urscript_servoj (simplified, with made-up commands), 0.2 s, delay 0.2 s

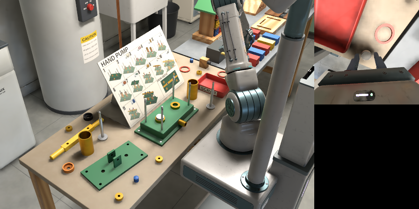R joints 36 42 -34 107 35 42 -123, 300 -433 30, 0 1 -100, 56 -83 0, 45. Torso joints 506. Base. Camera -292 920 965, 49 -62 -61, -78 -63 0
servoj([0.6206, 0.7376, -0.5888, 1.8661, 0.6023, 0.7274, -2.1551])
rq_move(151)
set_torso([0.506])
set_base([0.000, 0.000, 0.0000])

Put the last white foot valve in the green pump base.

servoj([0.6368, 0.7566, -0.5692, 1.8682, 0.6165, 0.7022, -2.1681])
